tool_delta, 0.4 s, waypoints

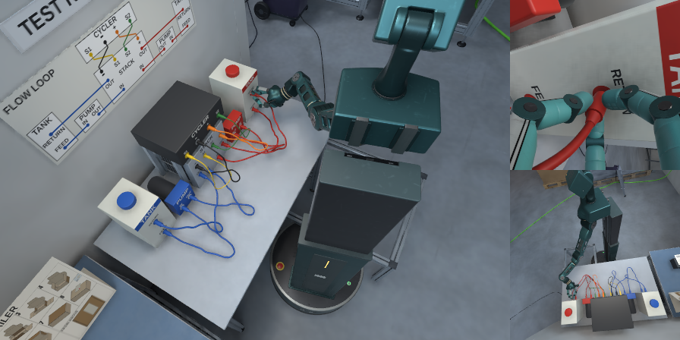R -68 1086 1042, -83 34 44, 15 -63 76, 10, tips 0 -11 150, 14 8 149, -11 6 150. Base. Camera 2055, -6 86 50, 100 6 0

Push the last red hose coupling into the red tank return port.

R503505516498501499504t500523485i474481479m529483477
